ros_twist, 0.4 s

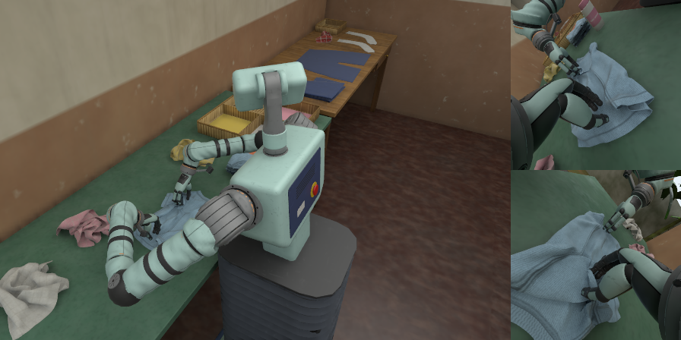R 460 -83 27, -1 0 -100, 11 99 0, 28, tips 12 19 104, 18 60 106, 3 60 105. L 441 121 31, 0 0 -100, -5 100 0, 17, tips 13 -24 105, 18 -55 105, 3 -54 105. Base. Camera -301 764 1016, 37 -71 -60, -88 -48 2

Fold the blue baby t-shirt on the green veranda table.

right_twist: {linear: {x: 0.059, y: -0.002, z: 0.064}, angular: {x: -0.01, y: 0.00, z: -0.09}}
right_gripper: {position: 0.029}
right_thumb: {thumb_x: 0.000, thumb_y: 0.000, thumb_z: 0.000}
right_index: {index_x: 0.000, index_y: 0.000, index_z: 0.000}
right_middle: {middle_x: 0.000, middle_y: 0.000, middle_z: 0.000}
left_twist: {linear: {x: 0.077, y: -0.003, z: 0.050}, angular: {x: 0.00, y: 0.01, z: 0.01}}
left_gripper: {position: 0.017}
left_thumb: {thumb_x: 0.000, thumb_y: 0.000, thumb_z: 0.000}
left_index: {index_x: 0.000, index_y: 0.000, index_z: 0.000}
left_middle: {middle_x: 0.000, middle_y: 0.000, middle_z: 0.000}
cmd_vel: {linear: {x: 0.000, y: 0.000}, angular: {z: 0.000}}
